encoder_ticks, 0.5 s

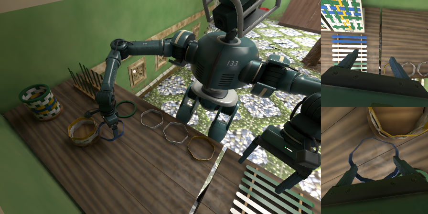R joints 92 55 -106 88 -93 72 52, 519 -339 62, 9 -3 -100, -31 -95 0, 104. L joints 128 59 -106 106 -79 81 31, 487 268 320, 38 -10 -92, -25 -97 0, 90. Torso joints 348. Base. Camera 761 125 732, -57 -37 -74, -56 83 2
3091,2674,844,3049,989,2868,2638,104,3505,2723,837,3251,1146,2973,2404,90,348,0,0,2048

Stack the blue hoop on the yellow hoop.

3136,2671,875,2980,1025,2940,2610,106,3505,2722,837,3251,1146,2972,2404,90,348,0,0,2048
